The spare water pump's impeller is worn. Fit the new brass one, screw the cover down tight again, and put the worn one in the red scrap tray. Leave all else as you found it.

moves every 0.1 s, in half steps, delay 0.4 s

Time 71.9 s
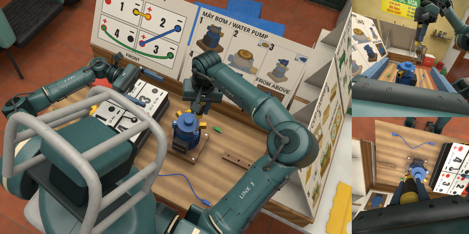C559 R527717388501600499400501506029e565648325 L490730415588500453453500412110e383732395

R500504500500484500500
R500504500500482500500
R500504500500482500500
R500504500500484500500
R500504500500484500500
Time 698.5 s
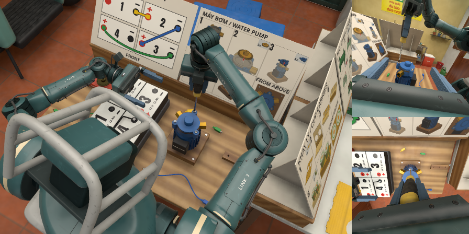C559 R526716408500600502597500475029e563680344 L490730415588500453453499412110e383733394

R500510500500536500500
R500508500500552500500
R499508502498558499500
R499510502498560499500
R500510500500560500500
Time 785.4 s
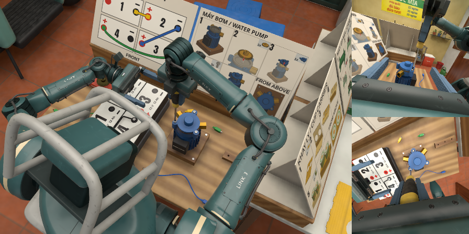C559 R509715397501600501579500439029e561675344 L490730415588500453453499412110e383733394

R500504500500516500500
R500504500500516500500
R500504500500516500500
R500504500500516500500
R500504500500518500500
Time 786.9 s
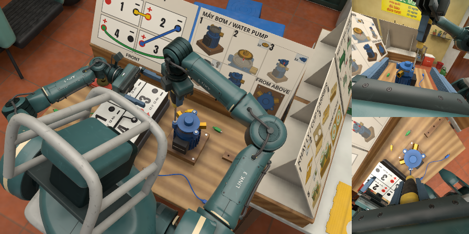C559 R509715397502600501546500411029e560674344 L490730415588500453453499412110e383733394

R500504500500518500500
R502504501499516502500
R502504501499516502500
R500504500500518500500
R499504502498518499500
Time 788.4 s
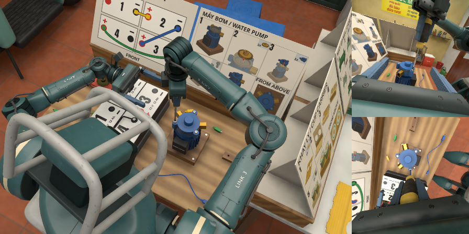C559 R509715397502600500502500400029e560672344 L490730415588500453453499412110e383733394

R499504502498518499500
R501504498500516500500
R500504500500516500500
R501504498500516500500
R499504502498516499500
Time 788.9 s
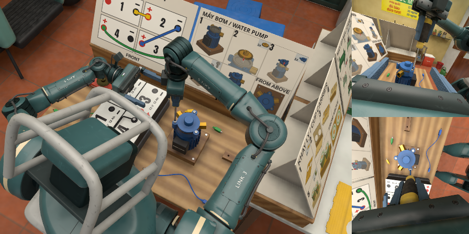C559 R509715397502600500485500401029e559672344 L490730415588500453453499412110e383733394

R499504502498516499500
R501504498500518500500
R501504498500518500500
R501504498500516500500
R499504502498516499500
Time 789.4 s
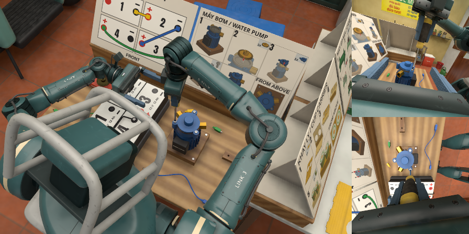C559 R509715397502600499470500404029e559671344 L490730415588500453453499412110e383733394

R499504502498516499500
R501504498500518500500
R501504498500518500500
R501504498500516500500
R500504500498516499500
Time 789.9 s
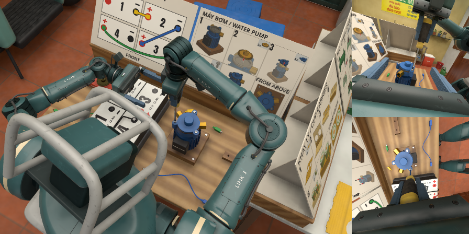C559 R509715397502600499458500409029e560671344 L490730415588500453453499412110e383733394

R500504500498516499500
R500504500498518499500
R501504498500518500500
R501504498500516500500
R500504500498516499500
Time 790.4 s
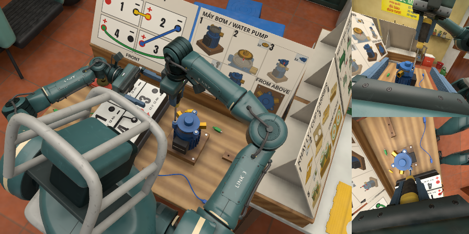C559 R509715397501600499444500417029e560670343 L490730415588500453453499412110e383733394

R500504500498516499500
R500504500498516499500
R501504498500518500500
R500504500498518499500
R500504500498516499500
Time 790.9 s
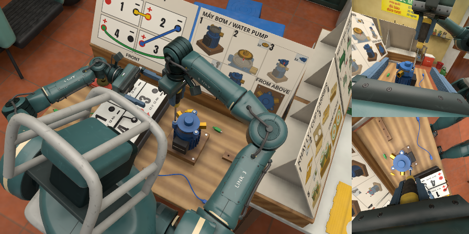C559 R509715397501600499431500427029e559670343 L490730415588500453453499412110e383733394

R500504500498516499500
R501504498500516500500
R501504498500516500500
R500504500498518499500
R500504500498518499500
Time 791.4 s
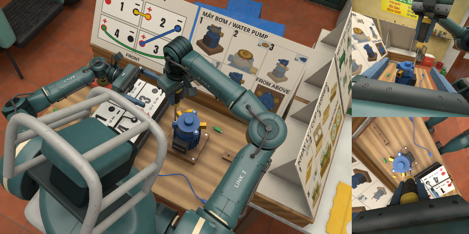C559 R509715397501600499422500438029e559669343 L490730415588500453453499412110e383733394

R500504500498516499500
R501504498500516500500
R501504498500518500500
R500504500498518499500
R502504501498516501500
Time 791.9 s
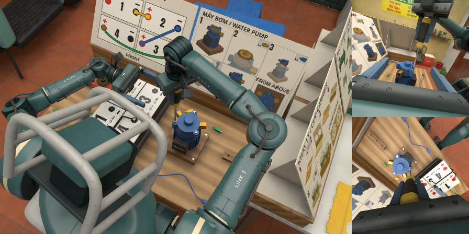C559 R509715397501600499413500450029e559669343 L490730415588500453453499412110e383733394

R500504500498516499500
R501506498500516500500
R501504498500516500500
R500504500498516499500
R500504500498518499500
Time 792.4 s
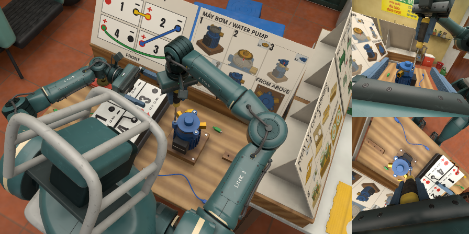C559 R509715397500600499407500464029e559668343 L490730415588500453453499412110e383733394

R500504500498518499500
R501504498500516500500
R501504498500516500500
R500504500498516499500
R500500500500494500500
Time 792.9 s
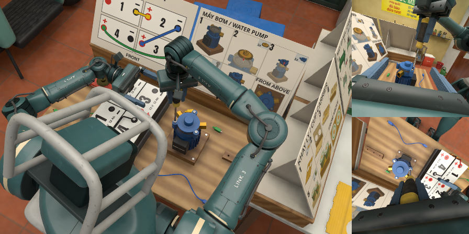C559 R509716397500600499402500479029e559668343 L490730415588500453453499412110e383733394

hold
hold
hold
hold
hold
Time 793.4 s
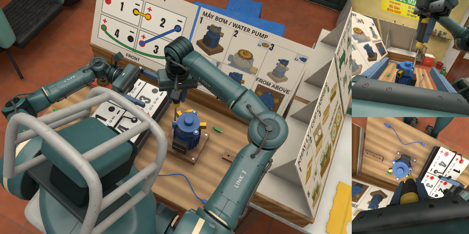C559 R509716397500600499401500484029e559667342 L490730415588500453453499412110e383733394

R500502500
R500504500
hold
R500506500
hold
hold
hold
R500504500
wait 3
R500506500
R500508500
hold
hold
R499510502498508499500
R499510502498522499500
R502508501499534502500
R502508501499538502500
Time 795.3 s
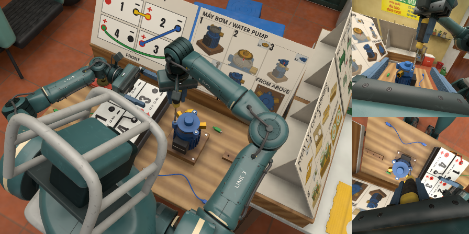C559 R509716397500600499401500484029e559667342 L490730415588500453453499412110e383733394

R500510500500538500500
R500508500500538500500
R500508500500538500500
R498510499500538500500
R499510502498538499500
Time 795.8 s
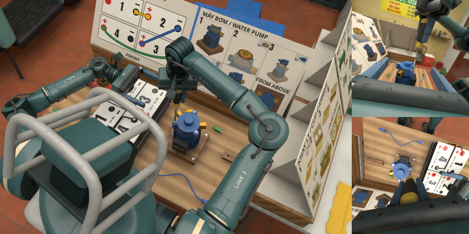C559 R509716397499600499400499505029e559667342 L490730415588500453453499412110e383733394

R499510502498538499500
R502508501499538502500
R500508500500536500500
R498510499500538500500
R498510499500538500500
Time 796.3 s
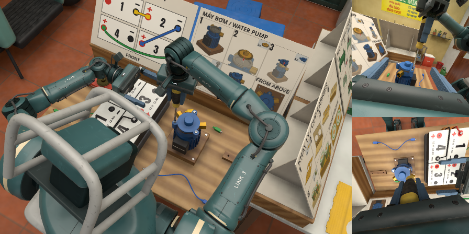C559 R509716397500600499409500541029e559665342 L490730415588500453453499412110e383733394

R502508501499538502500
R502508501499538502500
R502510501499538502500
R498510499500538500500
R498508501498538499500
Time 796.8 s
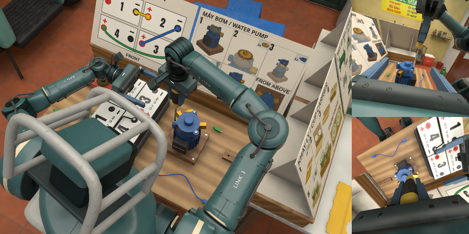C559 R509716397499600499426500567029e559663341 L490730415588500453453499412110e383733394

R498508501498538499500
R502510501499538502500
R502510501499538502500
R498510499500538500500
R500508500500536500500
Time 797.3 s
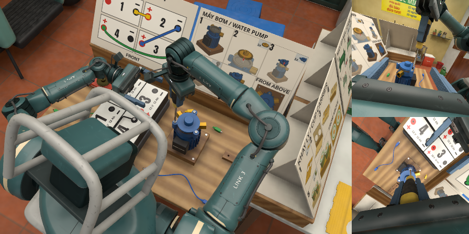C559 R509716397499600499456500590029e558661340 L490730415588500453453499412110e383733394

R500510500500538500500
R502510501499538502500
R498508499500538500500
R498510499500538500500
R498510499500538500500
